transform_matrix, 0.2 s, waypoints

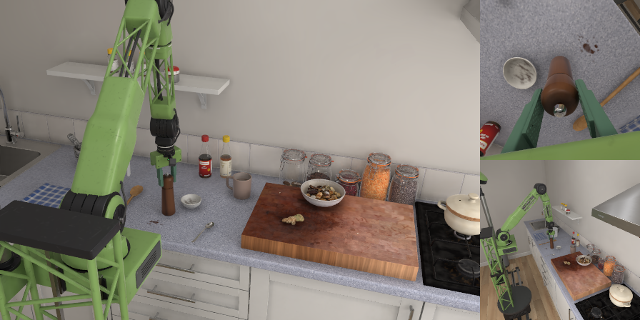R 663 70 1045, 0 0 -100, -83 56 0, 46. Base. Camera -817 -619 1956, 86 23 -45, 27 -96 3
matrix: -0.563 -0.827 0.002 0.663 -0.827 0.562 -0.002 0.070 0.000 -0.003 -1.000 1.045; gripper: 0.046
base: 0.000 0.000 0.000

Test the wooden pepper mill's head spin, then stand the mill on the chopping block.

matrix: -0.696 -0.718 0.002 0.663 -0.718 0.696 -0.002 0.070 0.000 -0.003 -1.000 1.043; gripper: 0.036
